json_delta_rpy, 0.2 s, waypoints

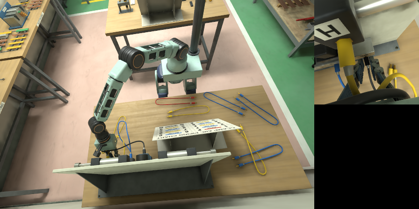R 604 -439 80, 44 1 -90, 0 -100 -1, 19. Base. Camera 737 -106 967, -46 -6 -89, 8 99 -11

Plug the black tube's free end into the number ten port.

{"arm": {"position": {"x": 0.6, "y": 0.5, "z": 0.2}, "rotation": {"roll": -0.1, "pitch": 0.4, "yaw": 0.1}, "grip": 0.00}, "base": {"forward": 0.1, "left": -0.1, "turn_left": 0.0}}
